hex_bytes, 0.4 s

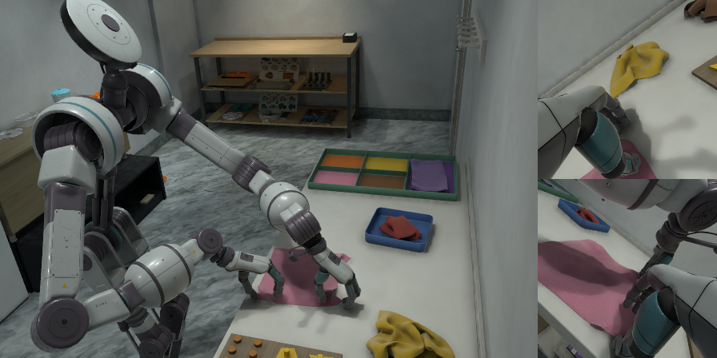R -85 996 1197, 21 98 -1, 97 -21 -8, 51, tips 21 20 152, 30 91 154, 6 91 155. L 121 1000 1143, -10 99 3, -94 -11 32, 49, tips 21 -25 153, 30 -98 154, 6 -91 154. Base. Camera 1024, -3 45 89, 100 7 0

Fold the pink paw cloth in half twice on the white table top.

80585466882B80677F94F80484180D8008008008008008007DB82864C8237F48729B57FF7F38007FF82A7FD7FF80E801800800800
